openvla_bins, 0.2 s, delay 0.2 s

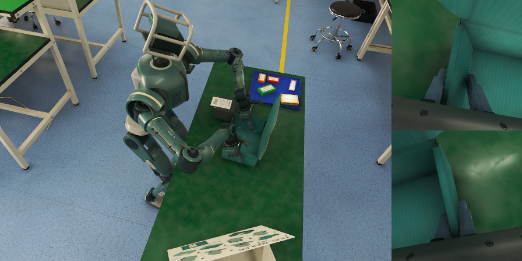R 228 144 1450, 39 71 59, -34 70 -62, 10. L 316 -37 1594, 40 70 59, -34 71 -62, 35. Base. Camera 1215, 3 -65 -76

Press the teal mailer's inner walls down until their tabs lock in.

128 128 128 128 128 128 1 129 127 133 129 127 129 40 128 128 128
